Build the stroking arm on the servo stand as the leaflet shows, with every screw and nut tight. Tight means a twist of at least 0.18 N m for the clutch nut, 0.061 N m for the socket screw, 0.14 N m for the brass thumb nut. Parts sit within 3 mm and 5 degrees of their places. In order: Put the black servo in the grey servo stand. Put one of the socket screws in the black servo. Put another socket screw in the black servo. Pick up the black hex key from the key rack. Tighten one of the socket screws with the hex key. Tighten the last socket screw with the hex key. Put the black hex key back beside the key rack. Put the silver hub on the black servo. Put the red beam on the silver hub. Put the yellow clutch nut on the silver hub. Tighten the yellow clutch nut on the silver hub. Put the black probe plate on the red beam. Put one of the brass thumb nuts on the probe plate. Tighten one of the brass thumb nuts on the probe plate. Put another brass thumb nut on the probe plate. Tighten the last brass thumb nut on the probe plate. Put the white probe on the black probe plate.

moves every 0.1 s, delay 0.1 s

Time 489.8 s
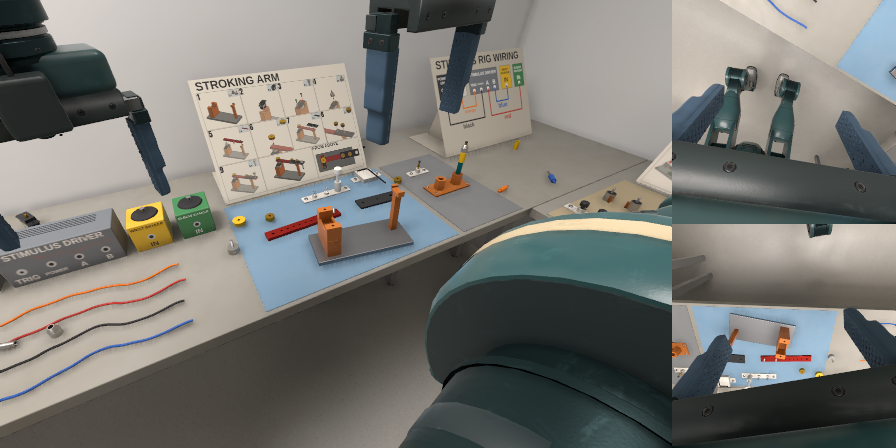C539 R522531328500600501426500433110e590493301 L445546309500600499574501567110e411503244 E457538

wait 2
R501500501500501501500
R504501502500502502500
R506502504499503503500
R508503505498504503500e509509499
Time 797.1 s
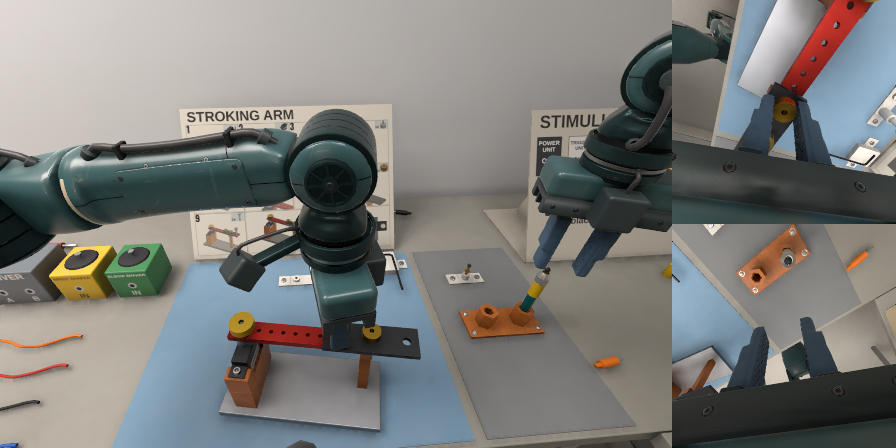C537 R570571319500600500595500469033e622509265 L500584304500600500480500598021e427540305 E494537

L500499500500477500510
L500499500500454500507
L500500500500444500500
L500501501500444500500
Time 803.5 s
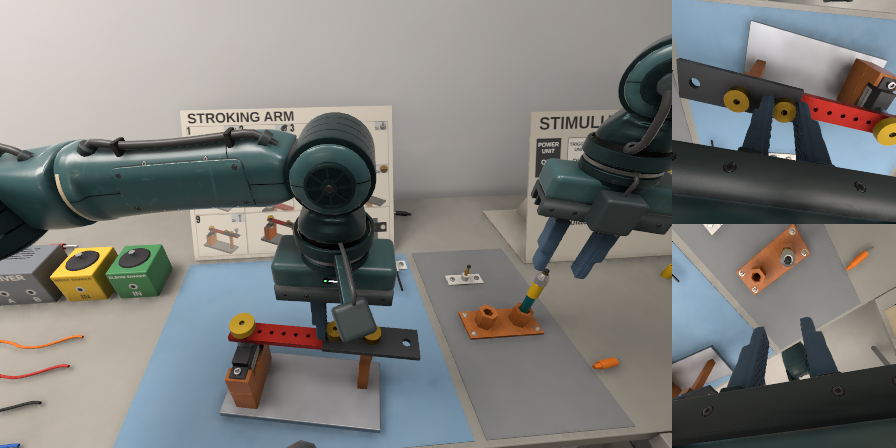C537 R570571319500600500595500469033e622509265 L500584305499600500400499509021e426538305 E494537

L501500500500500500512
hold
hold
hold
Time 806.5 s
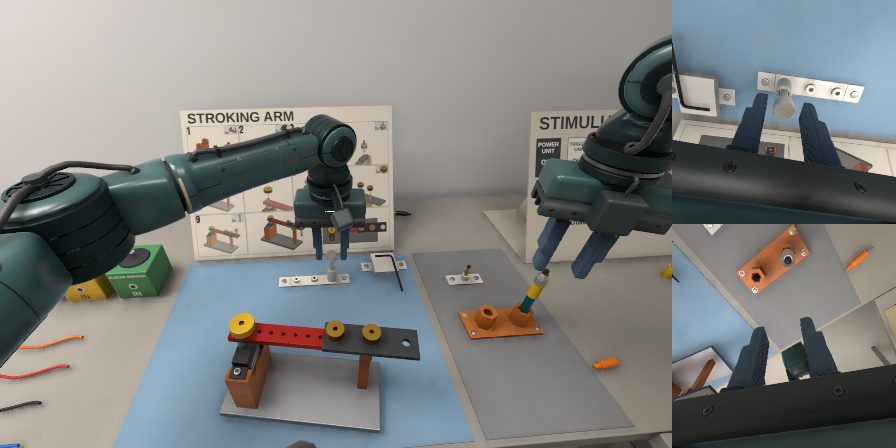C537 R570571319500600500595500469033e622509265 L498600354500600500400500502033e440546307 E494537

L500500500500500500468
hold
hold
hold
hold
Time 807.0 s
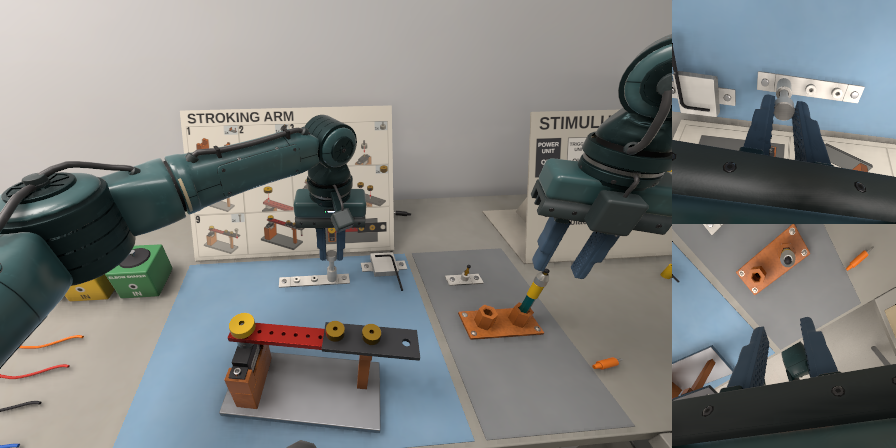C537 R570571319500600500595500469033e622509265 L498600354500600500400500502019e440546307 E494537

hold
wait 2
Re497494498
Re492484495
Re487477494
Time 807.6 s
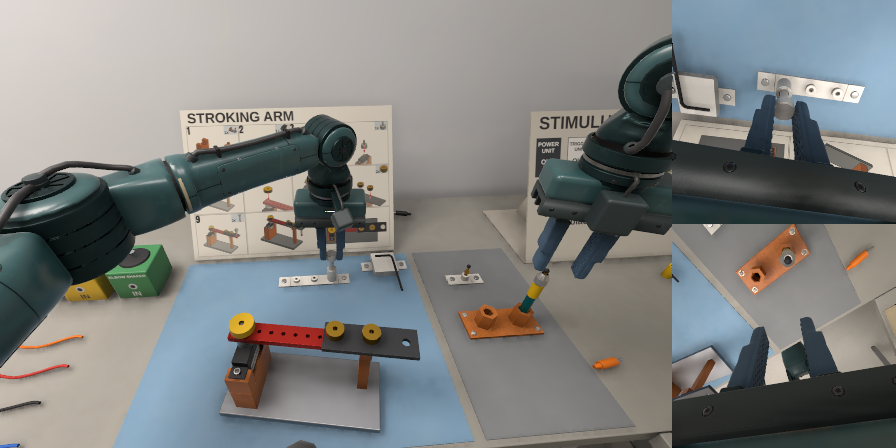C537 R570571319500600500595500469033e620506264 L498600354500600500400500502018e440546307 E494537

Re485474493
Re482474493
Re481475493
R507496489500494500500 L500486499500499500500
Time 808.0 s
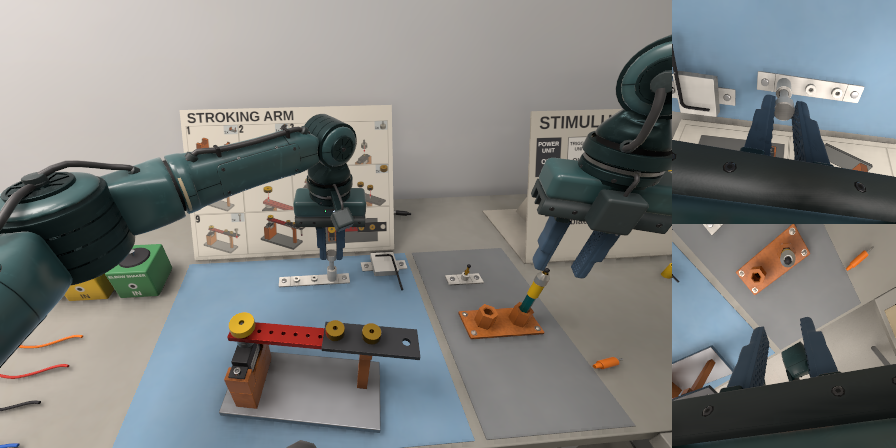C537 R570571319500600500595500469033e615498262 L498600354500600500400500502018e440546307 E494537

R516491475500485500500 L500466499500498500500
R523487463500480501500 L501451496500493500500e500473499
R526486460500478500500 L503448492500488501500e503469498
R525487460500478500500e526536455 L506451486500486500500
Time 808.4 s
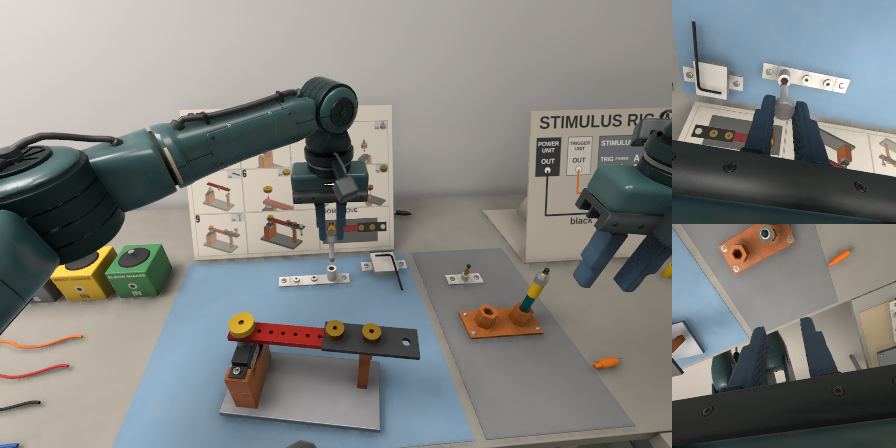C537 R579566306500600500600500494033e623504245 L499582353500600500400500492018e440537307 E494537

R524489461500479499500e511520452 L509456479499486500500
R524490461499480499500e499507447 L511462472499486500500
R526491460499480499500e495509445 L514468465500486500500
R526493460499480500500e493515445 L517475460500485500500
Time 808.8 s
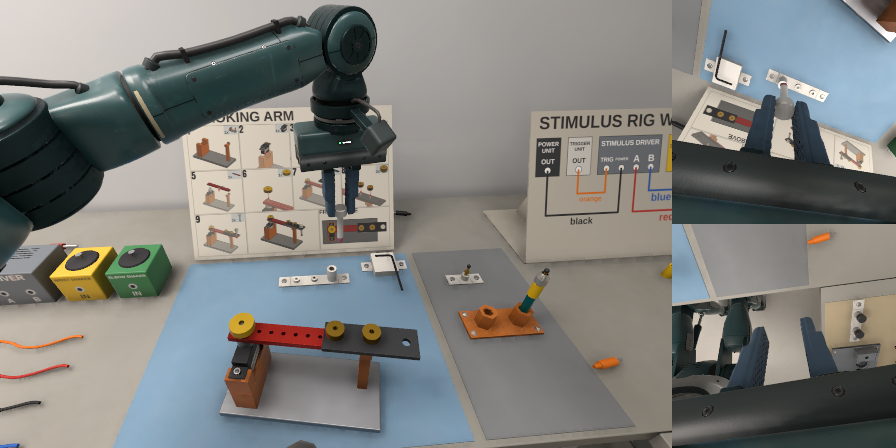C537 R588562291500600501598500520033e626510229 L503567343500600500403500474018e440530306 E494537

R526495461499479500500 L520481456499485500500e502483496
R520497469499482500500 L521488452499485500500e502480494
R510499483 L521493451499485500500e505483495
L521500451499485500500e508488496
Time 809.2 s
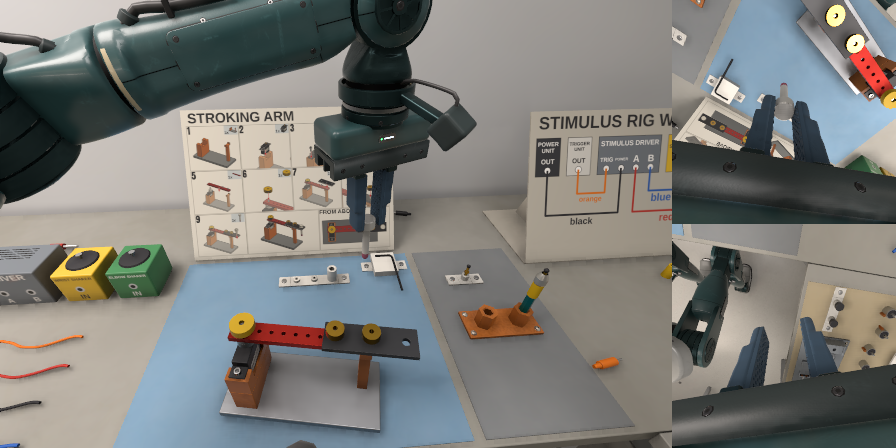C537 R597561277499600500589501545033e622517207 L512560322500600501413500451018e441520304 E494537

R501500500499500499500 L522505451499484499500
L519513457499485499500
L513520469499489500500
L508521482499493500500
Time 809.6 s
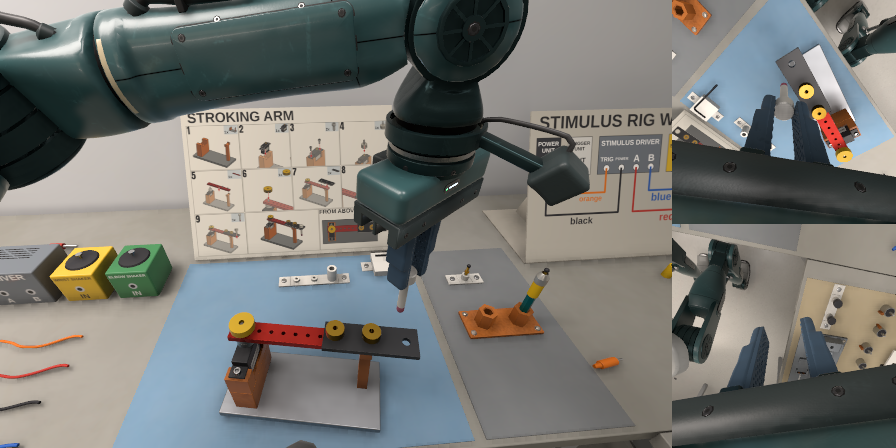C537 R597561276500600500589500545033e622517207 L520565304500600501424500435018e445519303 E494537

L504512493
L501504498
hold
L500500501500499500500
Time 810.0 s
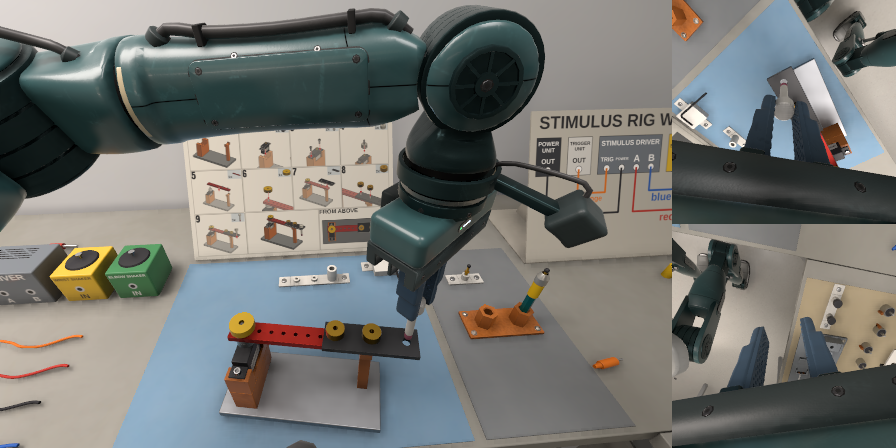C537 R597561276500600500589500545033e622517207 L521568302500600500426500433018e446521303 E494537

hold
L500500500500500500500
hold
L500503500500500501500
L501505500
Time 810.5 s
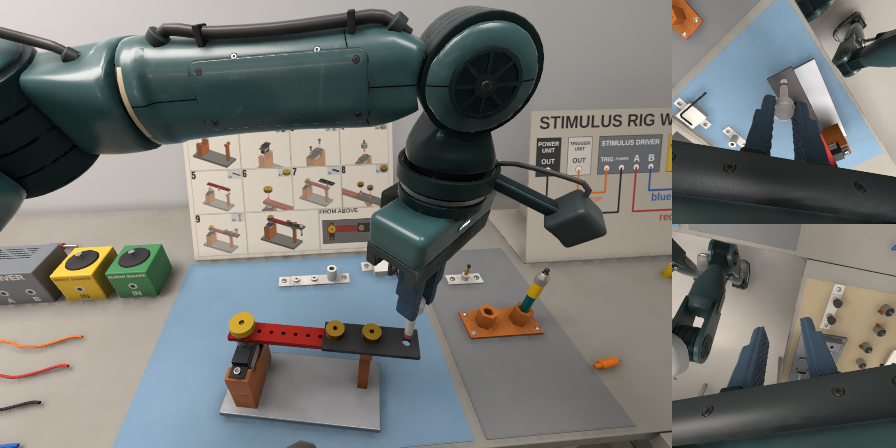C537 R597561276500600500589500545033e622517207 L521568302500600500427500432018e446521303 E494537

L501504500500500501500
L500503500
L500503500
L500507500
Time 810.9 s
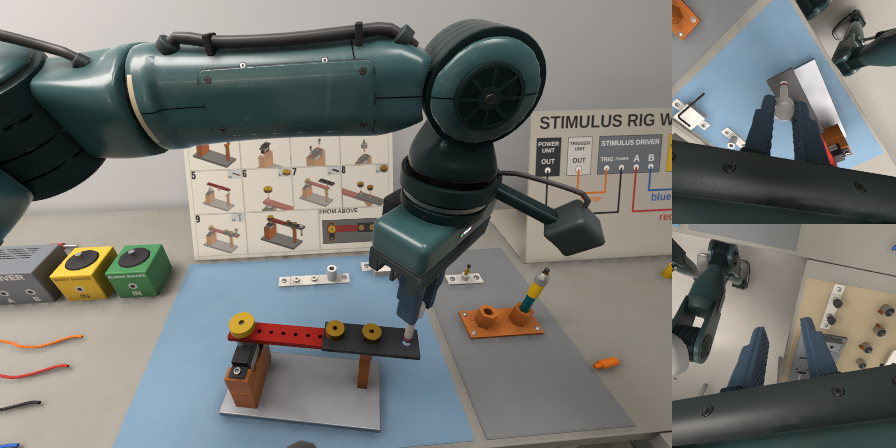C537 R597561276500600500589500545033e622517207 L521570302499600500427499432018e447521303 E494537

L500514500
L500520500
L500522500e499507502
L500522500
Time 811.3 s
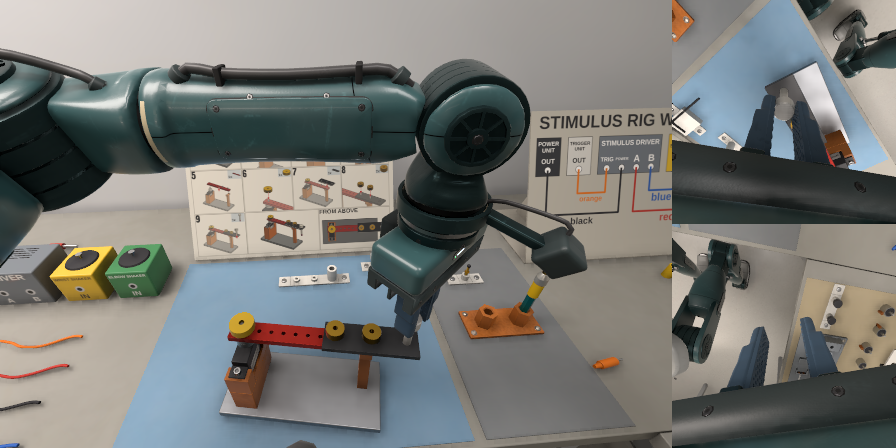C537 R597561276500600500589500545033e622517207 L521577302499600500427499432018e447525304 E494537

L500521500
L500519499
L499515500
L500512500
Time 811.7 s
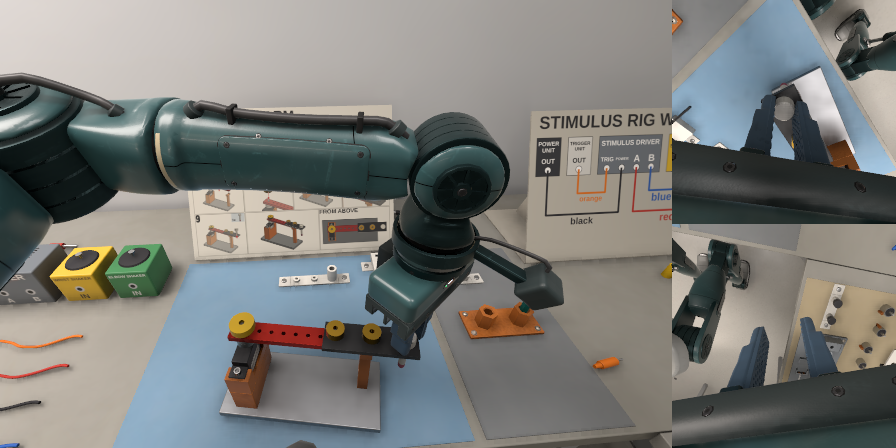C537 R597561276500600500589500545033e622517207 L521584302499600501427500432019e447528305 E494537

hold
hold
hold
hold
L500508500
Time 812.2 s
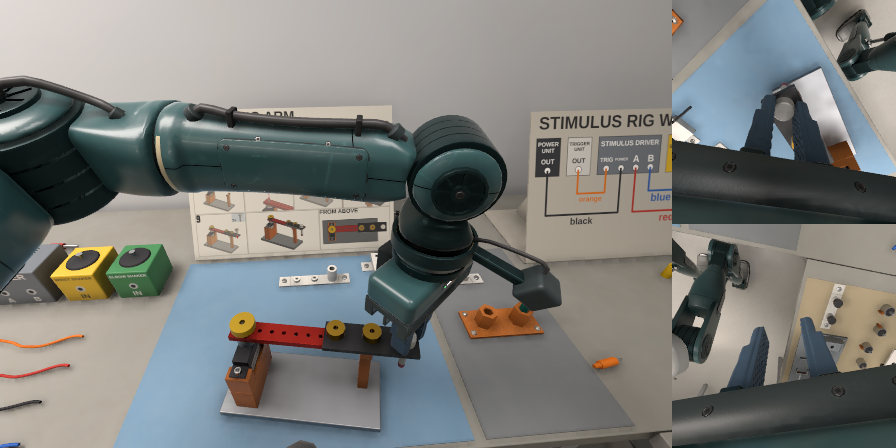C537 R597561276500600500589500545033e622517207 L521584302499600501427500432018e447528306 E494537

L500504500
L500501500
L500498499
L500497499
hold
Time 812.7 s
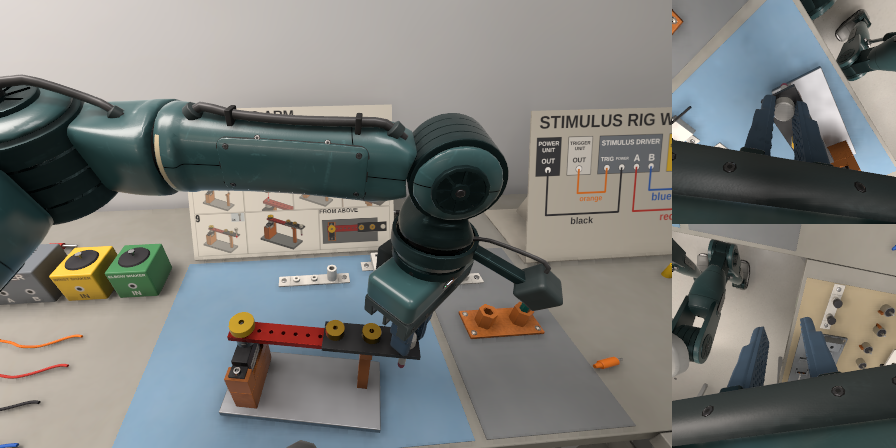C537 R597561276500600500589500545033e622517207 L521583302499600500427500432018e447528305 E494537

hold
L500498500499500500512
hold
hold
hold
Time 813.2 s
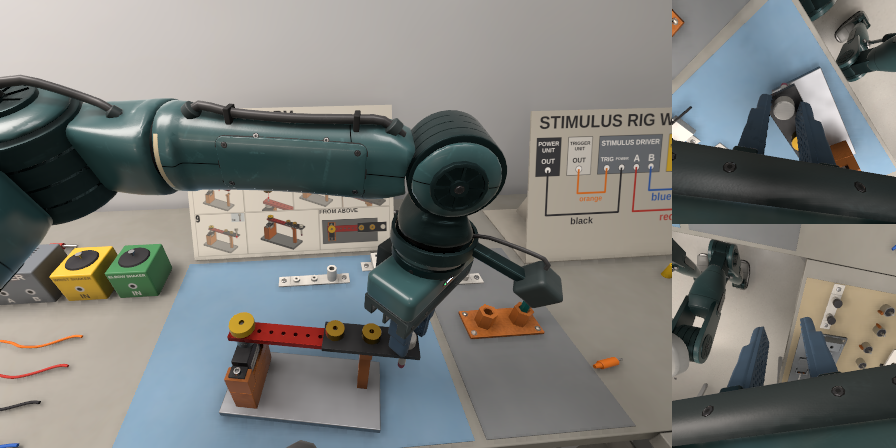C537 R597561276500600500589500545033e622517207 L521583302500600500427500432030e446528305 E494537

hold
hold
L493483500500494500500
L484467500500488500500
L469467501501482500500e470478493
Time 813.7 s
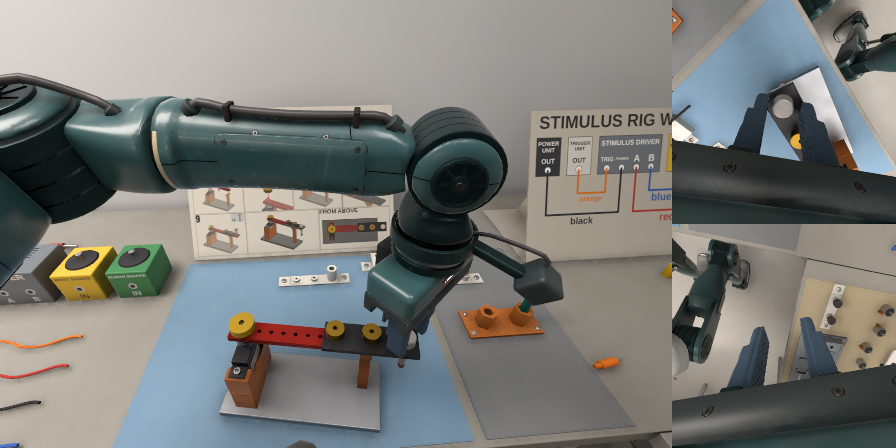C537 R597561276500600500589500545033e621517207 L519578302499600500431499428030e443524304 E494537

L456477502500479500500
L449486502500477500500
L447492502499477500500
L446496501499477501500e448497483
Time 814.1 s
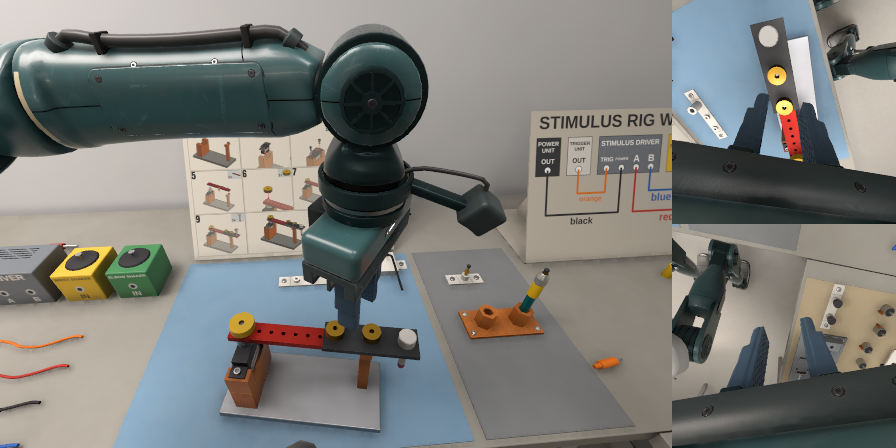C537 R597561276500600500589500545033e622517207 L501569303500600500456500410030e423520300 E494537

L445498501499477501500
L445500502500477500500
L445501502500477500500
L446502502500477501500
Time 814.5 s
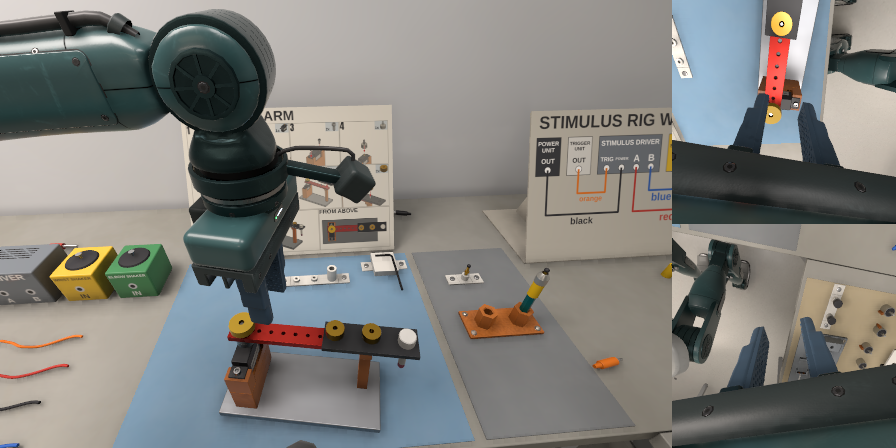C537 R597561276500600500589500545033e622517207 L477568303500600500488500401030e401521290 E494537

L446502502500478501500e457506466
L446502502500478500500e459508462
L446502502499477500500e463510461
L446503502499477501500
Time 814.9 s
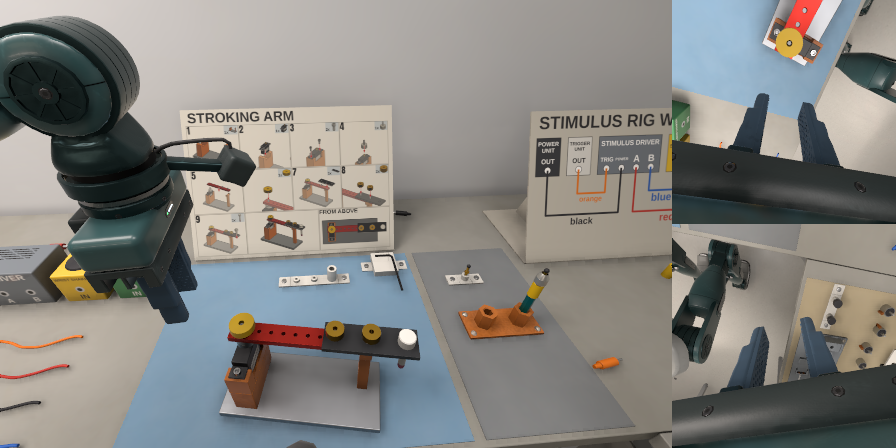C537 R597561276500600500589500545033e622517207 L454569304501600500522500402030e383525275 E494537

L446503503500477501500
L446502502501478501500
L446502502500478500500
L449502502500477500500
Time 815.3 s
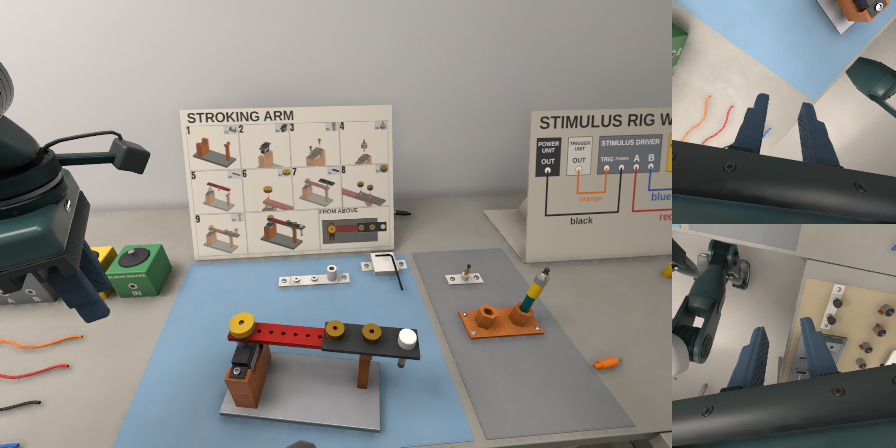C537 R597561276500600500589500545033e622517207 L431570305500600500553500415030e372532258 E494537

L455501501500479501500
L472500501500487501500
hold
L499500501500499501500
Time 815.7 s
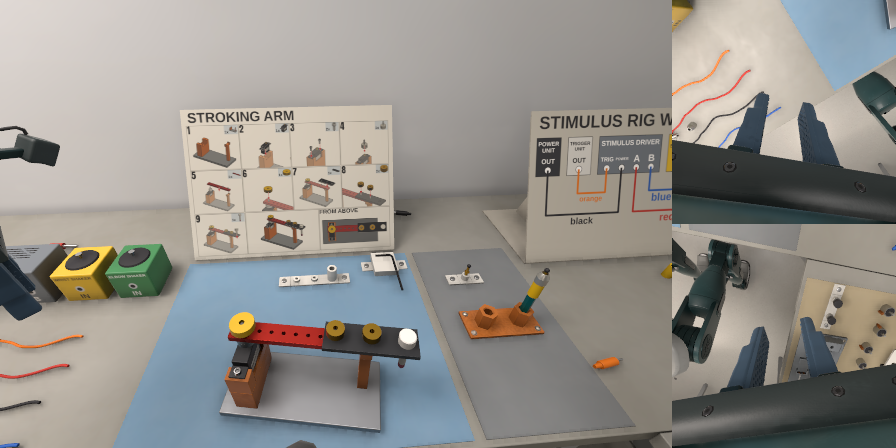C537 R597561276500600500589500545033e622517207 L416571305501600500572500430030e369535250 E494537

hold
hold
hold
hold
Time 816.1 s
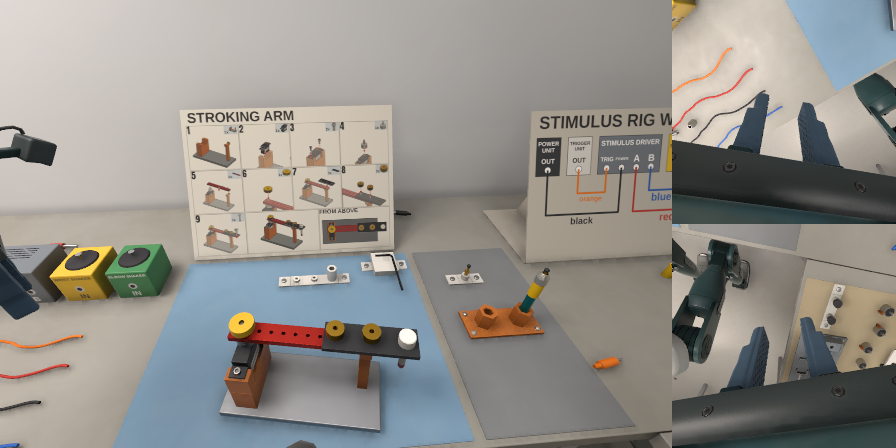C537 R597561276500600500589500545033e622517207 L416571305500600500572500431030e369535250 E494537

hold
hold
hold
hold
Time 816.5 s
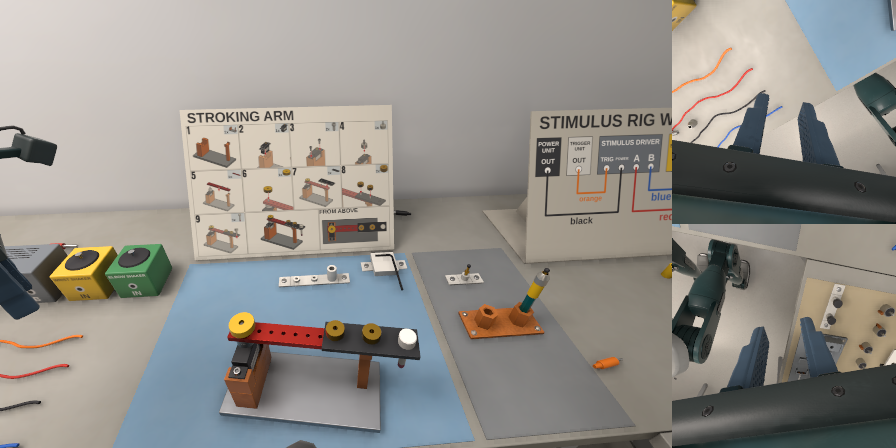C537 R597561276500600500589500545033e622517207 L416571305500600500572500431030e369535250 E494537

hold
hold
hold
hold
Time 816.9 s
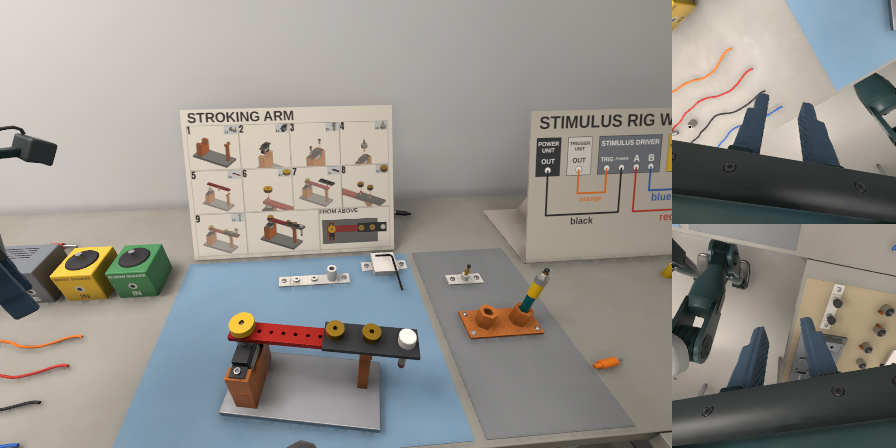C537 R597561276500600500589500545033e622517207 L416571305500600500572500431030e369535250 E494537

done
